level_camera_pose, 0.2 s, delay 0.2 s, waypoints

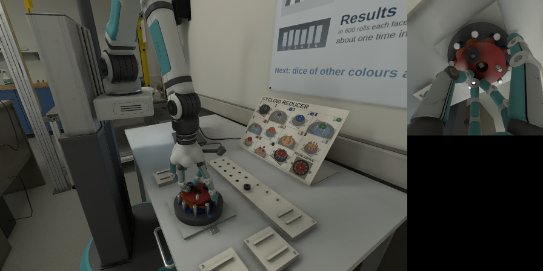R -53 353 478, 0 100 0, -84 0 -54, 18, tips 0 -17 146, 89 -29 145, 9 13 146, -11 14 146, -96 -32 142. Base. Camera 436, -1 37 93, 100 3 0
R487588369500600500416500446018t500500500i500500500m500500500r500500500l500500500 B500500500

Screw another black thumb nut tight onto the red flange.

R486588369500600500403500523003t501517489m488489491r509485490 B501500500
